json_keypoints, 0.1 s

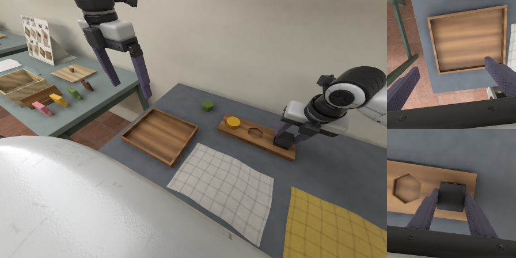R 555 -124 65, 31 -1 -95, -1 -100 1, 49. L 363 389 220, 0 0 -100, 0 -100 0, 128. Base. Camera 138 37 450, 56 31 -76, 48 -88 0
{"right": {"points": [517.9, -122.5, 179.3, 555.4, -89.1, 65.0, 554.7, -158.5, 65.5]}, "left": {"points": [363.3, 388.8, 340.2, 363.4, 314.8, 220.2, 363.2, 462.8, 220.3]}, "base": [0.0, 0.0, 0.000]}

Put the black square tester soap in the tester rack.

{"right": {"points": [517.2, -122.6, 173.6, 554.8, -91.3, 59.3, 554.2, -156.1, 59.8]}, "left": {"points": [363.2, 388.8, 340.2, 363.3, 314.8, 220.2, 363.1, 462.8, 220.2]}}
